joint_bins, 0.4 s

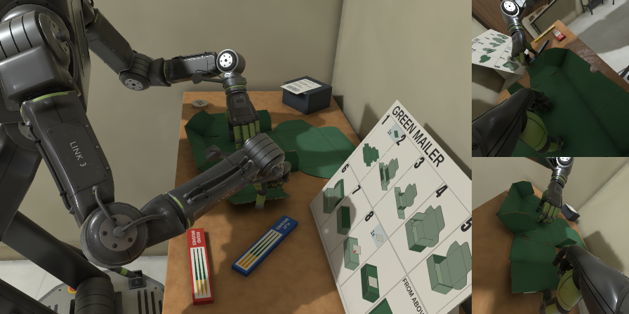R joints 19 41 -26 101 71 -64 -39, 450 -182 827, 6 10 -99, 46 88 12, 31, tips 15 15 107, 16 78 108, 6 44 74, -10 40 66, -21 40 59. L joints 31 21 -33 90 64 -82 -54, 450 73 817, 1 -1 -100, -5 100 -1, 61, tips 15 -9 124, 21 -85 125, 4 -84 125, -12 -85 122, -28 -87 109. Torso joints 443. Base. Camera 188 -946 1422, 21 83 -52, 97 -24 2

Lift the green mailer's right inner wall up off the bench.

146 122 119 127 141 110 114 76 129 128 128 128 128 128 128 128 128 128 128 128 128 128 128 128 128 128 128 128 128 128 122 128 128 128 128 128 128 128 128 128 128 128 128 128 128 128 128 128 128 128
